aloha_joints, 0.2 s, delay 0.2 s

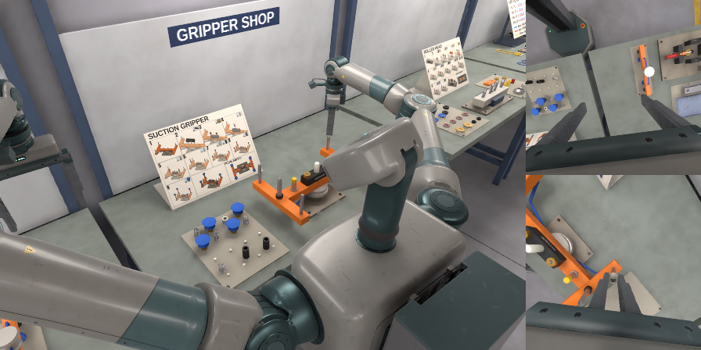R joints 100 50 -90 61 -88 100 -35, 699 -522 185, 0 0 -100, 72 -70 0, 21. L joints -23 132 31 87 128 -92 18, 544 470 376, 0 0 -100, 0 100 0, 128. Torso joints 678. Base. Camera -194 397 887, 67 -44 -59, -56 -83 -2
[-0.397, 2.298, 0.536, 1.525, 2.228, -1.614, 0.312, 1.00, 1.745, 0.881, -1.575, 1.057, -1.536, 1.739, -0.618, 0.16, 0.678, 0.000, 0.000, 0.000]

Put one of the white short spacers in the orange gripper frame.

[-0.397, 2.298, 0.536, 1.525, 2.228, -1.614, 0.312, 1.00, 1.729, 0.881, -1.575, 1.058, -1.538, 1.723, -0.617, 0.00, 0.678, 0.000, 0.000, 0.000]
